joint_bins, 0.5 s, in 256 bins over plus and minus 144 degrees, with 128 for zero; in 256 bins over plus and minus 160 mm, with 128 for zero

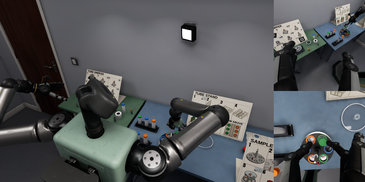R joints 106 36 -122 102 -57 -9 -117, 605 -202 144, 32 0 -95, 2 -100 1, 38, tips 0 -29 145, 23 95 136, 0 27 147, -23 93 137. L joints 97 132 -63 120 -66 47 157, 318 500 453, 70 -46 -54, -58 -81 -6, 126, tips 0 76 145, 23 -74 147, 0 -74 147, -23 -74 147. Torso joints 834. Base. Camera -285 -368 1092, 73 38 -57, 44 -90 -4

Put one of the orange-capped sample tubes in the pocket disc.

129 117 130 120 130 136 119 95 128 128 128 128 131 125 128 128 128 128 133 124 128 128 128 128 128 128 128 255 128 128 128 128 128 128 128 128 128 128 128 128 128 128 128 128
